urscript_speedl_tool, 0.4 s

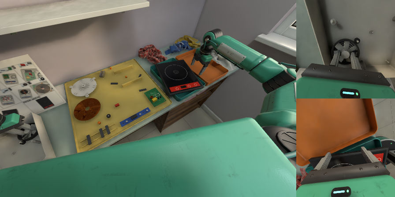R 349 473 575, 0 100 0, 26 0 -96, 100. L -635 523 144, 0 100 0, -87 0 -49, 34. Base. Camera 1359, 0 83 55, 100 0 0

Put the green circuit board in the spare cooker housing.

speedl(in_tool([-0.001, 0.001, -0.001, 0.00, 0.00, 0.00]), a=5) # right
rq_move(23) # right
speedl(in_tool([0.000, -0.003, -0.092, 0.00, 0.00, 0.00]), a=5) # left
rq_move(176) # left
set_base([0.000, 0.000, 0.000])
